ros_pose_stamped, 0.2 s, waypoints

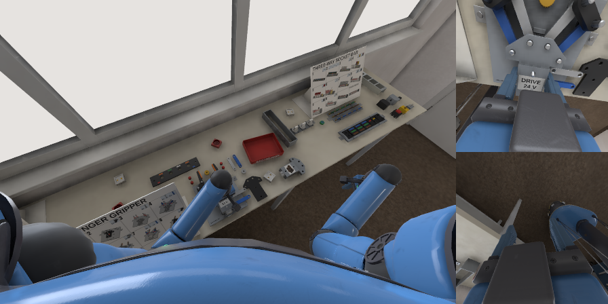R 362 -514 95, 0 0 -100, -100 5 0, 72. L 346 30 59, 0 0 -100, 49 -87 0, 56. Base. Camera 98 2 886, 51 1 -86, 2 -100 0
right_pose: {position: {x: 0.3615, y: -0.5142, z: 0.0951}, orientation: {x: 0.690, y: -0.724, z: -0.002, w: 0.000}}
right_gripper: {position: 0.0718}
left_pose: {position: {x: 0.3456, y: 0.0305, z: 0.0587}, orientation: {x: -0.967, y: -0.255, z: 0.001, w: 0.001}}
left_gripper: {position: 0.0558}
base: {forward: 0.0000, left: 0.0000, turn_left: 0.000}

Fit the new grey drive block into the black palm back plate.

right_pose: {position: {x: 0.3612, y: -0.5142, z: 0.0952}, orientation: {x: 0.690, y: -0.724, z: -0.002, w: 0.000}}
left_pose: {position: {x: 0.3457, y: 0.0304, z: 0.0555}, orientation: {x: -0.967, y: -0.255, z: 0.000, w: 0.000}}
left_gripper: {position: 0.0461}
